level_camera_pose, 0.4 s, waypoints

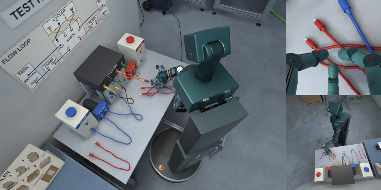R 19 1169 773, -56 83 -5, 83 56 6, 20, tips 0 -18 152, 16 9 152, -16 9 152. Base. Camera 2055, -6 86 50, 100 6 0
R505792443444583495583556506020t500500500i500500500m500500500 B500500500

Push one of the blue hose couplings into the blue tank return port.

R499801445445583494583556508020
